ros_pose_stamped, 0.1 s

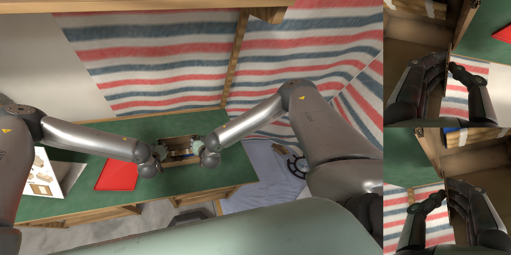R 521 -112 882, 78 6 -62, 3 99 13, 0, tips 0 -10 144, 23 6 146, 0 6 146, -23 6 146. L 524 91 884, 78 -8 -62, 0 99 -12, 0, tips 0 9 145, 23 -7 146, 0 -6 147, -23 -5 147. Base. Head -10 50. Camera 130 -14 1487, 63 -11 -77, -17 -99 0
right_pose: {position: {x: 0.5212, y: -0.1119, z: 0.8822}, orientation: {x: 0.040, y: 0.899, z: 0.051, w: 0.434}}
right_gripper: {position: 0.0000}
right_thumb: {thumb_x: 0.0000, thumb_y: -0.0095, thumb_z: 0.1442}
right_index: {index_x: 0.0230, index_y: 0.0060, index_z: 0.1462}
right_middle: {middle_x: 0.0000, middle_y: 0.0061, middle_z: 0.1464}
right_ring: {ring_x: -0.0230, ring_y: 0.0059, ring_z: 0.1465}
left_pose: {position: {x: 0.5235, y: 0.0914, z: 0.8842}, orientation: {x: -0.026, y: 0.899, z: -0.057, w: 0.433}}
left_gripper: {position: 0.0000}
left_thumb: {thumb_x: 0.0000, thumb_y: 0.0094, thumb_z: 0.1446}
left_index: {index_x: 0.0230, index_y: -0.0069, index_z: 0.1459}
left_middle: {middle_x: 0.0000, middle_y: -0.0060, middle_z: 0.1466}
left_ring: {ring_x: -0.0230, ring_y: -0.0053, ring_z: 0.1469}
base: {forward: 0.0000, left: 0.0000, turn_left: 0.000}
head: {pan: -0.173, tilt: 0.873}

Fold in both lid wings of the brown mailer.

right_pose: {position: {x: 0.5188, y: -0.1127, z: 0.8786}, orientation: {x: 0.033, y: 0.889, z: 0.057, w: 0.454}}
right_thumb: {thumb_x: 0.0000, thumb_y: 0.0037, thumb_z: 0.1381}
right_index: {index_x: 0.0230, index_y: 0.0004, index_z: 0.1439}
right_middle: {middle_x: 0.0000, middle_y: 0.0010, middle_z: 0.1443}
right_ring: {ring_x: -0.0230, ring_y: -0.0036, ring_z: 0.1421}
left_pose: {position: {x: 0.5206, y: 0.0923, z: 0.8796}, orientation: {x: -0.021, y: 0.888, z: -0.062, w: 0.455}}
left_thumb: {thumb_x: 0.0000, thumb_y: -0.0052, thumb_z: 0.1372}
left_index: {index_x: 0.0230, index_y: -0.0018, index_z: 0.1432}
left_middle: {middle_x: 0.0000, middle_y: 0.0022, middle_z: 0.1429}
left_ring: {ring_x: -0.0230, ring_y: 0.0038, ring_z: 0.1424}
base: {forward: -0.0001, left: 0.0000, turn_left: 0.000}
